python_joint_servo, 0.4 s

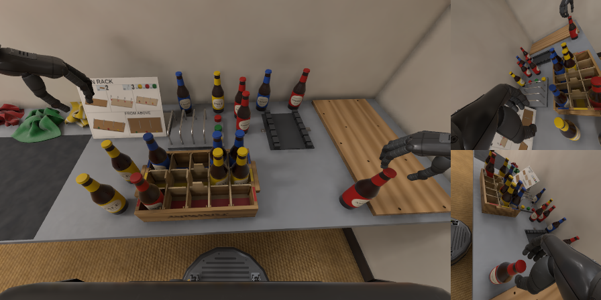R joints 77 106 -77 111 121 -63 -51, 307 -445 1038, 1 0 -100, 65 76 0, 44, tips 15 18 124, 21 76 125, 4 76 125, -13 77 122, -28 79 109. L joints 92 77 -72 91 118 -77 -39, 441 379 1145, 5 -7 -100, -57 82 -9, 40, tips 15 -19 125, 21 -74 125, 4 -74 126, -13 -75 122, -28 -76 110. Torso joints 340. Base. Head 0 52. Camera 71 0 1425, 61 0 -79, 0 -100 0
right.servo_j([1.344, 1.842, -1.349, 1.935, 2.115, -1.092, -0.898])
right.gripper.move(0.044)
right.move_thumb(0.015, 0.018, 0.124)
right.move_index(0.021, 0.076, 0.125)
right.move_middle(0.004, 0.076, 0.125)
right.move_ring(-0.013, 0.077, 0.122)
right.move_little(-0.028, 0.079, 0.109)
left.servo_j([1.605, 1.348, -1.250, 1.594, 2.054, -1.343, -0.688])
left.gripper.move(0.040)
left.move_thumb(0.015, -0.019, 0.125)
left.move_index(0.021, -0.074, 0.125)
left.move_middle(0.004, -0.074, 0.126)
left.move_ring(-0.013, -0.075, 0.122)
left.move_little(-0.028, -0.076, 0.110)
torso.move(0.340)
base.move(0.000, 0.000, 0.000)
head.move(0.001, 0.900)

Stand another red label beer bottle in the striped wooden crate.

right.servo_j([1.343, 1.835, -1.348, 1.934, 2.112, -1.089, -0.894])
right.move_middle(0.004, 0.075, 0.125)
right.move_ring(-0.013, 0.076, 0.122)
left.move_thumb(0.015, -0.020, 0.125)
head.move(-0.002, 0.900)
